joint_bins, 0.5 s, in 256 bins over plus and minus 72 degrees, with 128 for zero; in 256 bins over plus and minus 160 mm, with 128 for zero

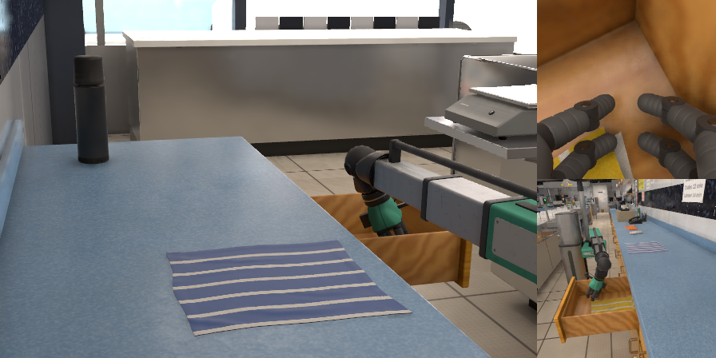R joints 82 157 164 -22 -104 -149, 63 -748 581, -39 19 -90, 44 90 0, 17, tips 18 -16 147, 18 17 147, -18 17 147, -18 -16 146. Torso joints 474. Camera 765 644 1184, -26 -93 -26, -96 26 1

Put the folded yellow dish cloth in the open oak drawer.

121 139 139 108 123 121 58 128 123 128 128 132 128 128 133 128 128 123 128 127
